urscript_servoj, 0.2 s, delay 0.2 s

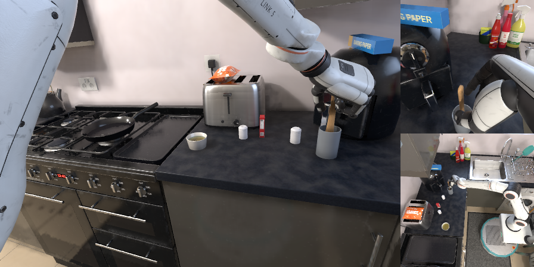R joints 24 29 86 -57 32 104, 769 -372 164, 56 1 -83, 3 -100 1, 23, tips 22 35 176, 22 97 178, 9 62 106, -14 57 94, -30 56 84. Torso joints 540. Camera 82 -233 391, 84 35 -41, 34 -94 -10
servoj([0.4186, 0.5096, 1.5057, -0.9970, 0.5668, 1.8202])
rq_move(211)
set_thumb([0.022, 0.035, 0.176])
set_index([0.022, 0.097, 0.178])
set_middle([0.009, 0.062, 0.106])
set_ring([-0.014, 0.057, 0.094])
set_little([-0.030, 0.056, 0.084])
set_torso([0.540])

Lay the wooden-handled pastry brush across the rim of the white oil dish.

servoj([0.4139, 0.5256, 1.4935, -1.0145, 0.5633, 1.8449])
rq_move(210)
set_thumb([0.022, 0.034, 0.177])
set_index([0.022, 0.098, 0.178])
